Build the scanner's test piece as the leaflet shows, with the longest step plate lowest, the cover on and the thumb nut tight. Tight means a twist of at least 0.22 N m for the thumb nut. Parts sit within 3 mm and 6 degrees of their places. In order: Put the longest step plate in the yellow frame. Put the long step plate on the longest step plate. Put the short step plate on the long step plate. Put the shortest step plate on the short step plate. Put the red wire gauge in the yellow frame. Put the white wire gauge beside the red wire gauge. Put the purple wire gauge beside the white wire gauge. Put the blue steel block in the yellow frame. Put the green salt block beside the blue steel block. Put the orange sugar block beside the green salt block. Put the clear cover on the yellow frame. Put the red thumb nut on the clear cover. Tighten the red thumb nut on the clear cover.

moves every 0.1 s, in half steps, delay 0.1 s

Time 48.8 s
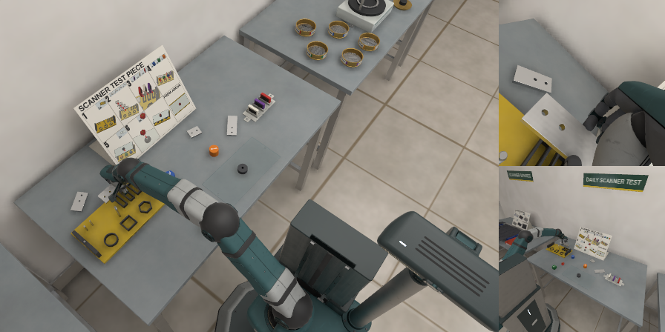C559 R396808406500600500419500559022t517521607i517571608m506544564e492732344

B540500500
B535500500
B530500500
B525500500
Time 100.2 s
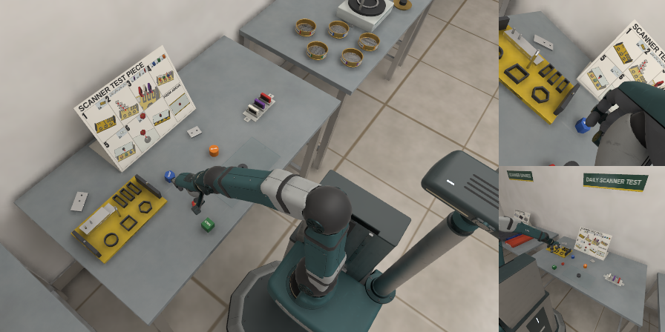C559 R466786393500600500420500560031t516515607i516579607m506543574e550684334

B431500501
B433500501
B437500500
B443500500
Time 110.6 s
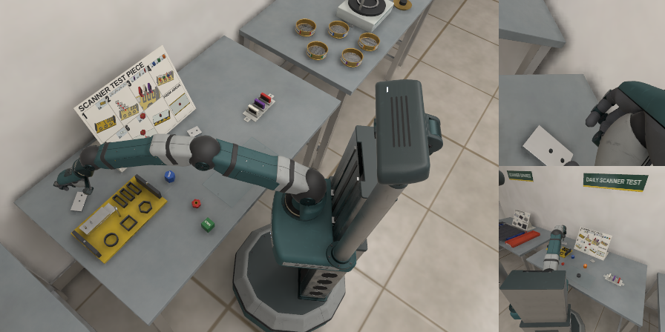C559 R363812404501600500400501509031t516515607i516579607m506543574e478738399

R490548502
R494540501
R496532502
R497524500
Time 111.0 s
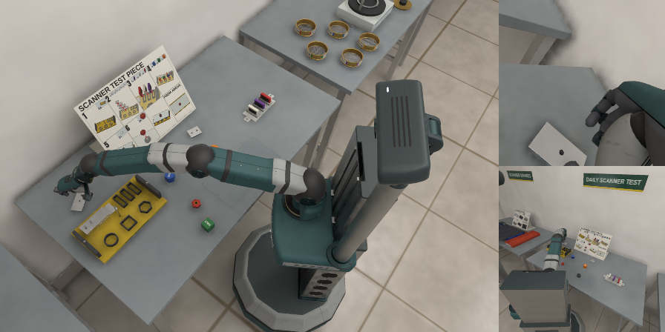C559 R360822405500600500400500509031t516515607i516579607m506543574e475748399

R497516500
hold
hold
hold
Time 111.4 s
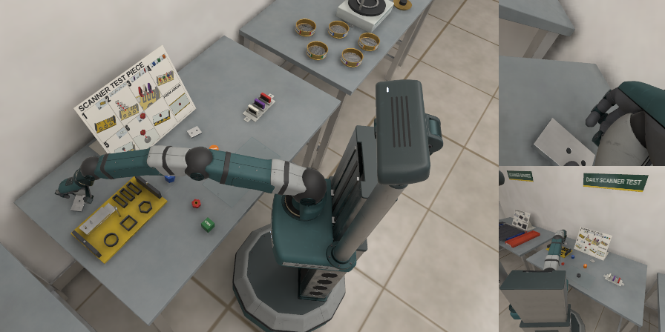C559 R360826405500600500400500509031t516515607i516579607m506543574e474751399

hold
R500502500
R502504501
R502506501
R502508501
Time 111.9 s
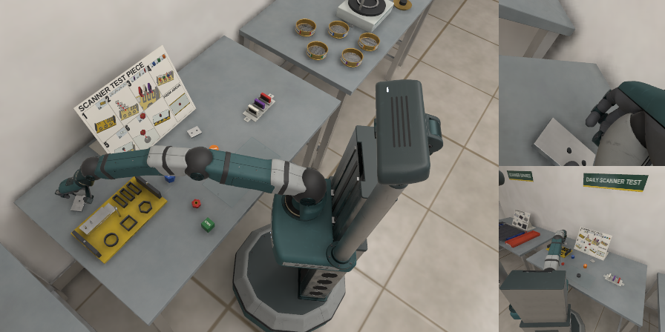C559 R360826405500600500400500509031t516515607i516579607m506543574e474751399

R501512498
R501512498
R500512500
R502512501
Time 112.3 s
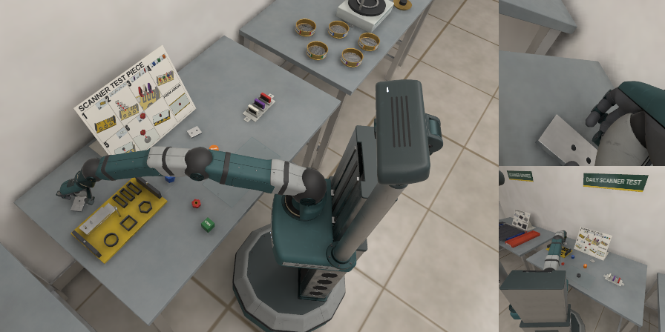C559 R360828405500600500400500509031t516515607i516579607m506543574e474751399

R502512501
R500512500
R500510500
R500508500
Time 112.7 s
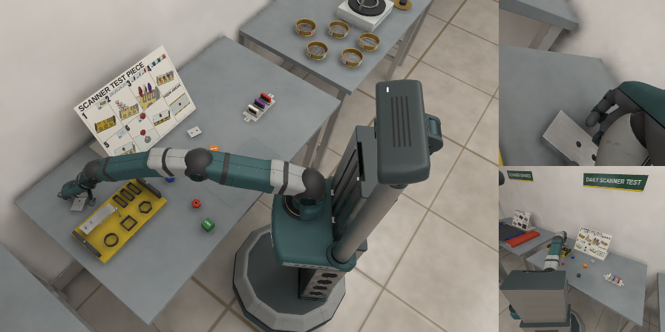C559 R360831405500600500400500509031t516515607i516579607m506543574e474753399

R500506500
hold
R500502500
R500502500
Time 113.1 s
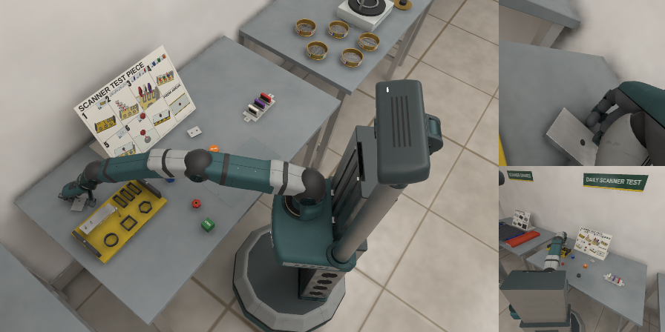C559 R360832405500600500400500509031t516515607i516579607m506543574e473754399

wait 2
R500502500
hold
R500504500
hold
R500500500
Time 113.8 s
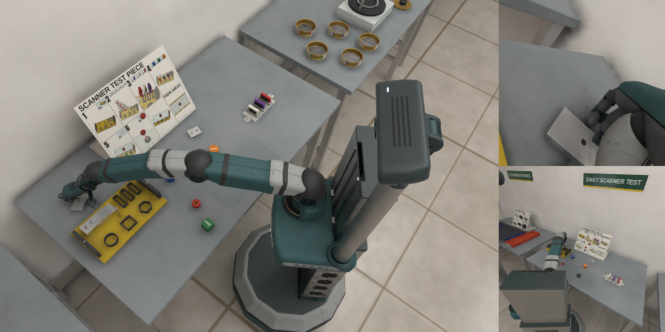C559 R360833405500600500400500509031t516515607i516579607m506543574e473754399

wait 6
R500502500
hold
R500504500
hold
hold
Rt500505499i500495500
Ri501495500
hold
Rt501504500i501495500
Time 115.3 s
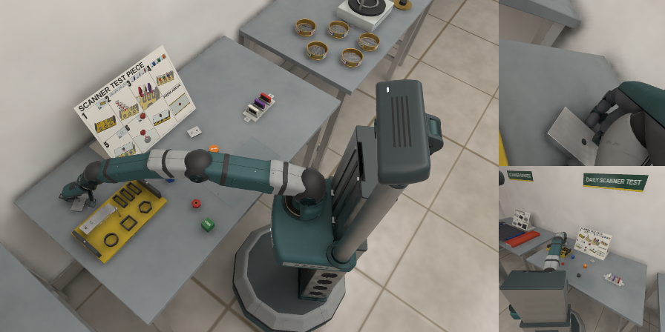C559 R360833405500600500400500509026t516519606i516575607m506543574e473754399

hold
R500504500t500499500i499500500
Rt500500499i500499500m500500499
Rt500502499i500498499m500500497
hold
Rt500503500i500497500m500500497
Rt500503500i500496500m500500497
Rm500500497
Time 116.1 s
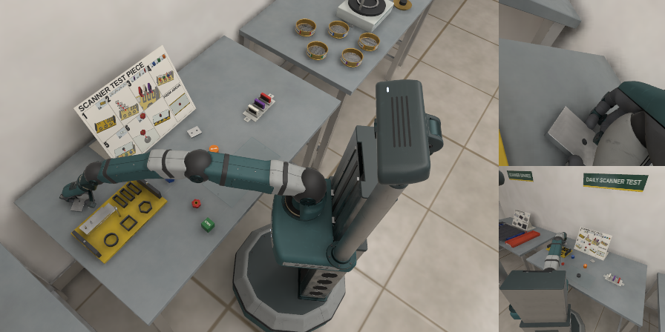C559 R360833405500600500400500509022t516521606i517573607m506544571e473754399

R502504501m500500497
Rt500504499m500500497
hold
Rm500500497
hold
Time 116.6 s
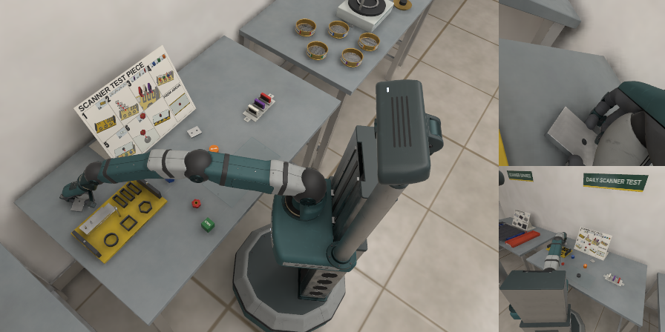C559 R360833405499600500400500509022t516521606i517572607m506544566e473754399

hold
R500500500m500501498
R500496500
R500492500
R500486500
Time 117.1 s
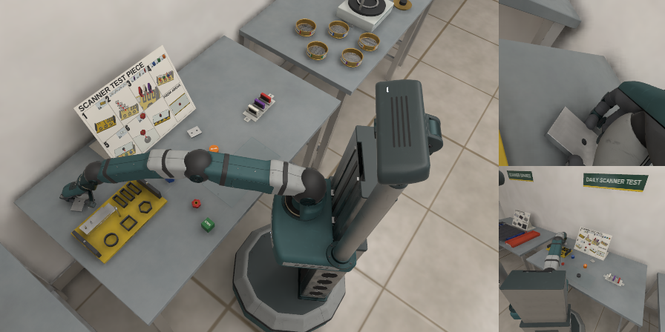C559 R360833405500600500400500509022t516522606i517572607m506545563e473754399

R500482500
R502478501
R502474501
R500470500
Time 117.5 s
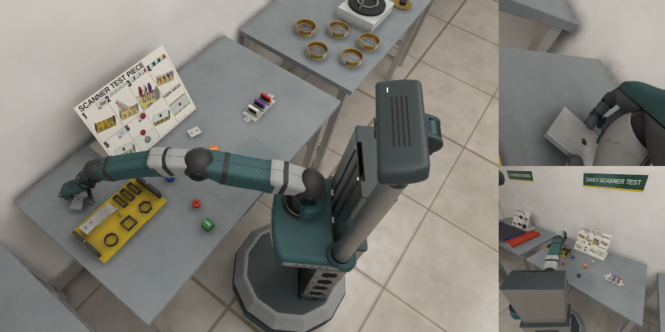C559 R360829405500600500400500509022t516522606i517573607m506545563e474752399

R500466500
R503464500
R503458500
R502454501
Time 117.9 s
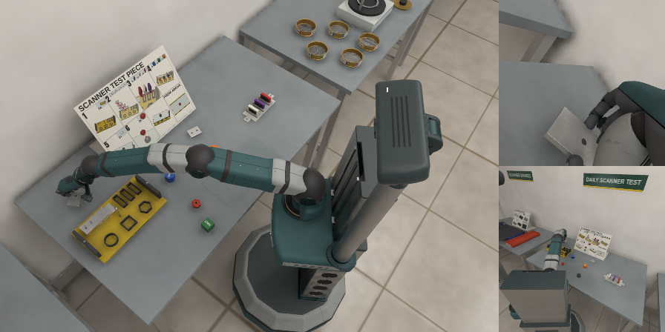C559 R360821405500600500400500509022t516522606i517573607m506545563e475747399

R502450501
R503448500
R507446498
R509450495
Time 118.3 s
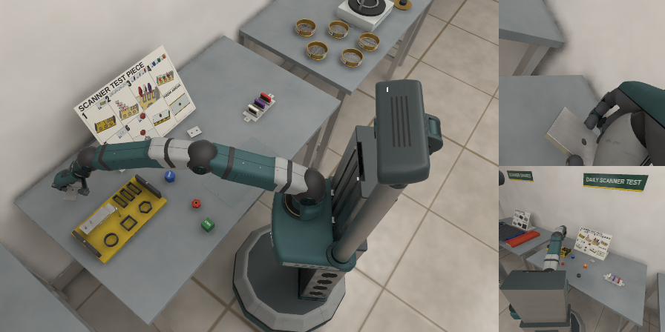C559 R361811405500600500400500509022t516522606i517573607m506545563e476742399

R524464486500498500500
R540480476501496498500
R552490471501496498500
R557498469500496500500
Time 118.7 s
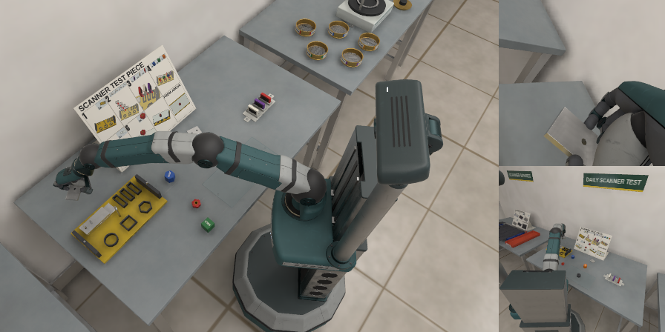C559 R367804401500600500400500507022t516522606i517573607m506545563e481731397

R558504470500496500500
R557504469500496497500
R557502469500496497500
R557500472500496500500
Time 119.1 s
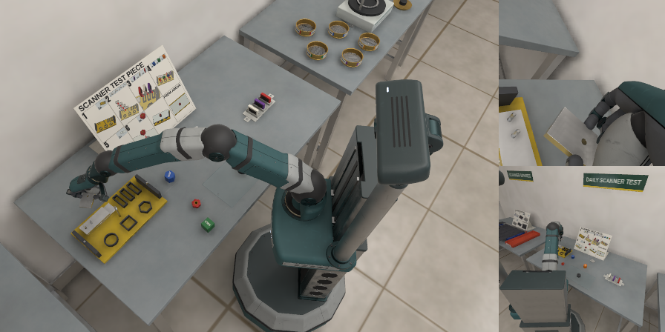C559 R380805394500600500400500504022t516522606i517572607m506545563e489718395

R558500473500496500500
R558502473500496497500
R557502474500496497500t500503500i501495499
R557502477500496500500
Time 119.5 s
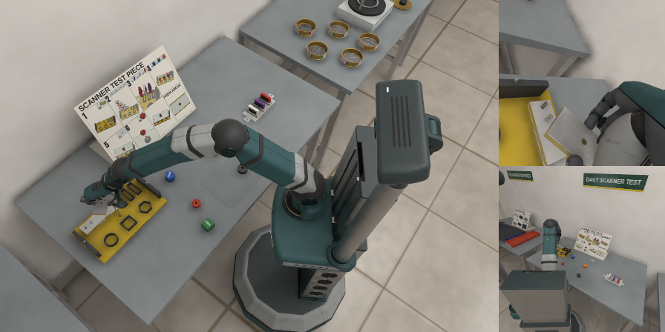C559 R392805389500600500400500501022t516522606i517572607m506545563e496709392

R559502476500496500500
R560504474501494498500
R557506469500494497500
R553510463500494497500
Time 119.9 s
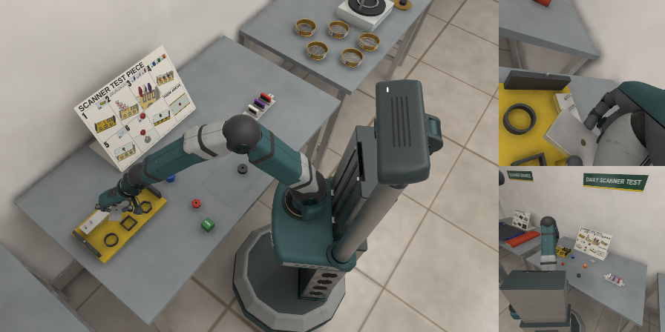C559 R405806384500600500400500497022t516521607i517572608m506545563e504702391

R550514458500492500500
R547518456500490500500
R545520454501490498500
R545520454500490497500
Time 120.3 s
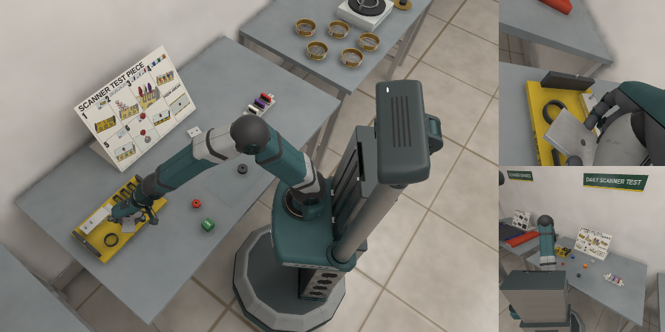C559 R415809375500600500400500491022t516521607i517572608m506545563e509698388

R547520458498492499500
R549518462500492500500
R546518466500490500500
R542518467500492500500
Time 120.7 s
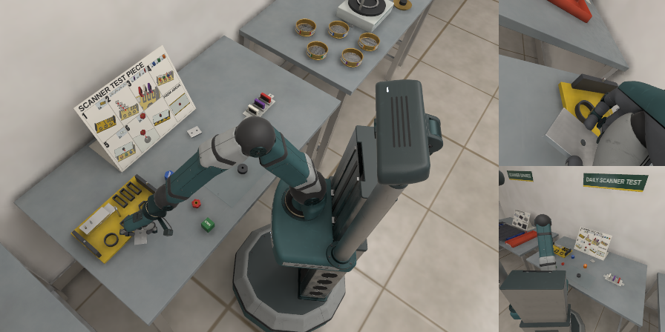C559 R425813367500600500401500484022t516521607i517572608m506545563e512696385

R538518472500494500500
R539516475500494500500
R535512477500494500500
R532510477498494499500
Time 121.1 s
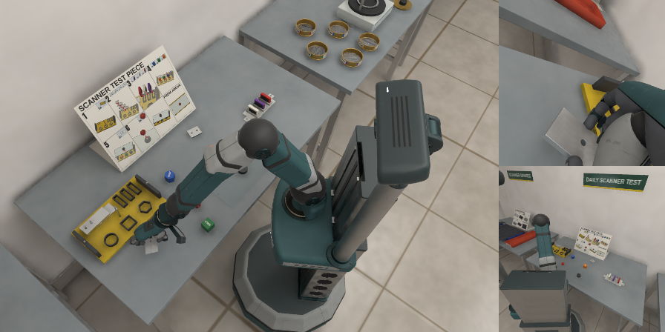C559 R434817361500600500402500478022t516521607i517572608m506545563e514695383

R526510480500494497500
R524508483
R521506486500496500500
R519506490500496500500
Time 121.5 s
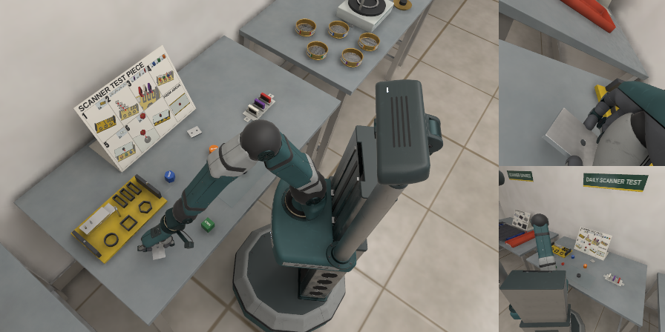C559 R439819357500600500403500475022t516521607i517572608m506545563e515695381

R515504491
R511504493500498500500
R508504494
R508502494
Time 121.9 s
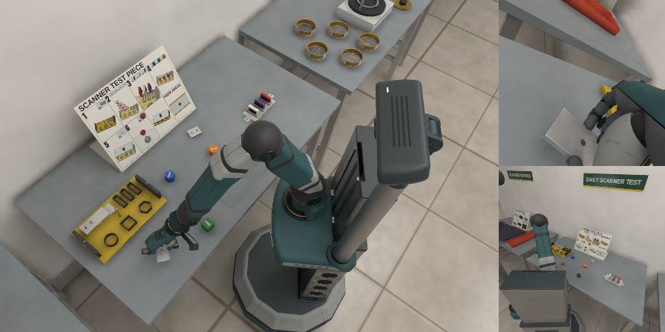C559 R442820356500600500404500473022t516521607i517572608m506545563e516694380

R505500497
R503500500500500500500
R500500500
hold
hold
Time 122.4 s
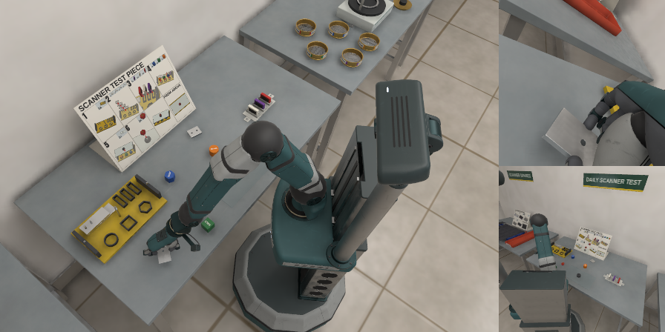C559 R443821355500600500404500473022t516521607i517572608m506545563e516694380

R500500500502498501500
R500500500503494503500
R500500500506490502500
R501498498509486502500
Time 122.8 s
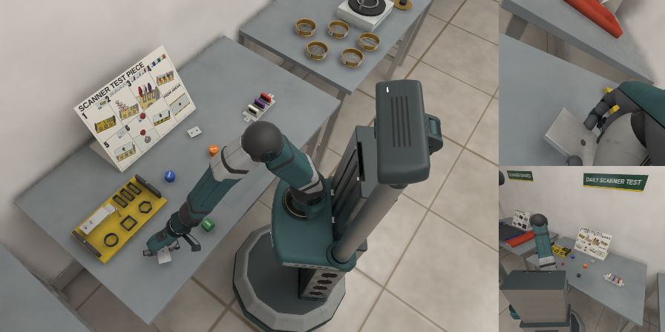C559 R443821355499600502405500470022t516521607i517572608m506545563e516695380

R501498498513482503500
R500500497515478504500
R501500496517474504500
R501500496520470501500
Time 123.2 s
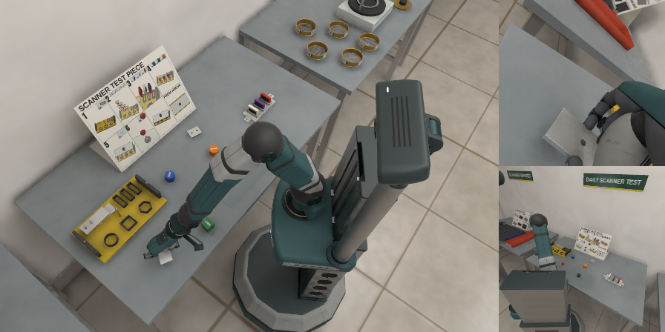C559 R443821355496599511410501456022t516521607i517572608m506545563e516694380

R503498497521470499500
R503500497521468499500
R500500497521468499500
R501500498520470498500
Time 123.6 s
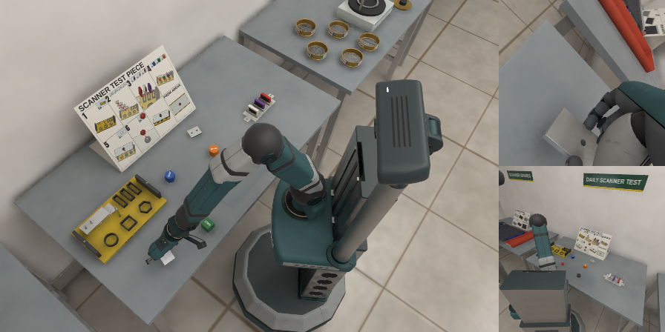C559 R443821355492596525423510437022t516521607i517572608m506545563e517695379

R501500498521470496500
R500500497519468495500
R501502496519468495500
R501502496519468492500
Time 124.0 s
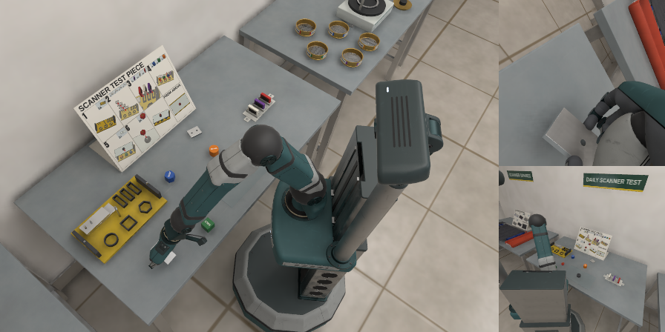C559 R443821355487592537440522424022t516521607i517572608m506545563e516695378

R501500496518470491500
R501500498518470491500
R501500498517468488500
R501500498517468488500
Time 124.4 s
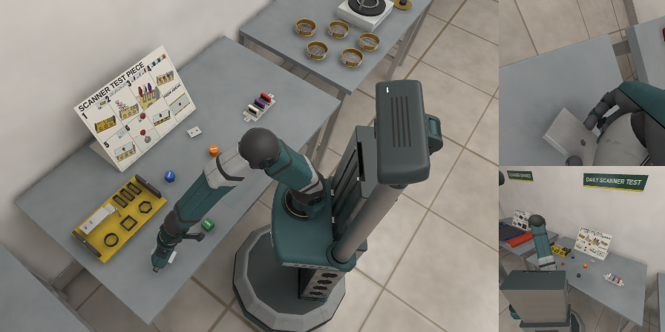C559 R443821355483587546460537416022t516521607i517572608m506545563e515696376

R503500497516470487500
R501500498515470484500
R500500500515470484500
R500500500514470483500
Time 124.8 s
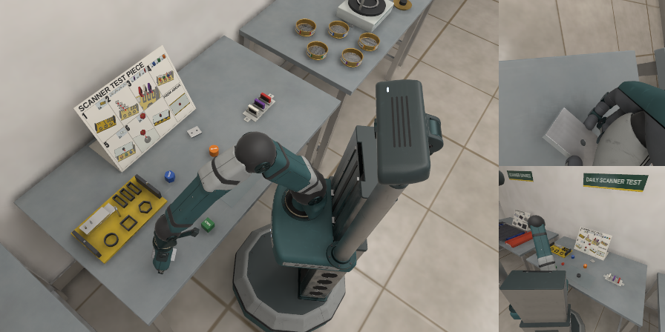C559 R443821355480583552485550415022t516521607i517572608m506545563e512698375

R500498500514470483500
R500500500512468482500
R499500502512470482500
R500500500511470480500
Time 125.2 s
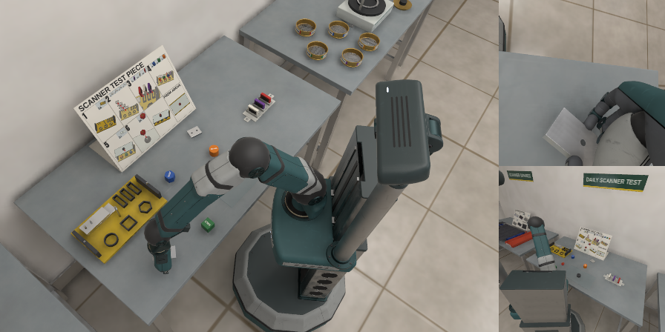C559 R443821355478580555512558420022t516521607i517572608m506545563e509701373

R500500500509470479500
R500502500509470479500
R500500500506470479500
R502500501506470479500
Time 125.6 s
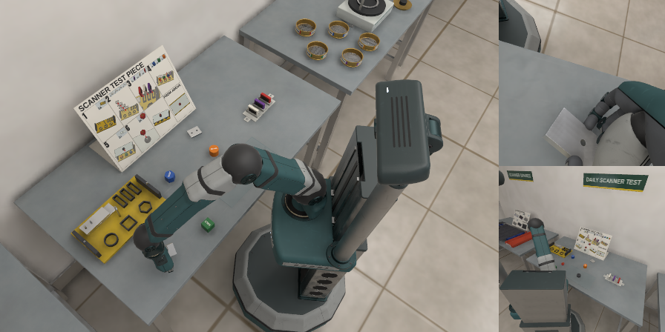C559 R443821355477580556538560430022t516521607i517572608m506545563e505705370

R500500500505470478500
R500502500503470477500
R500502500502470478500
R500502500501470477500
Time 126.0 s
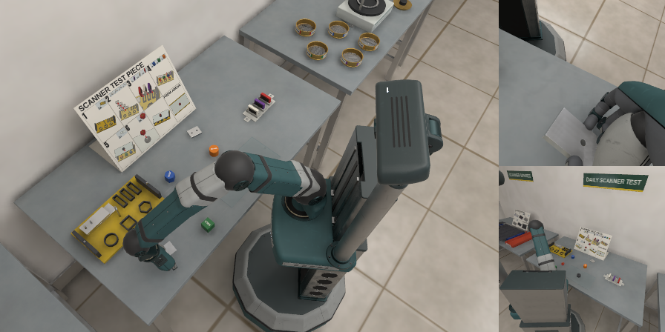C559 R443821355478582553562554443022t516521607i517572608m506545563e500709368

R499502502501470477500
R499504502498470477500
R502506501496470479500
R502508501495470478500
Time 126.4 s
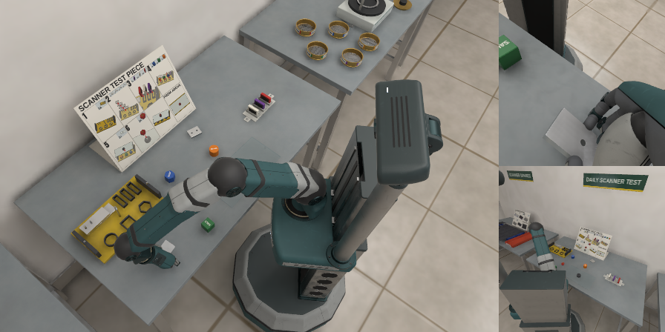C559 R443822355480586547582541460022t516521607i517572608m506545563e496715367

R500508500494470479500
R500508500492470481500
R500508500491470480500
R499508502490470481500
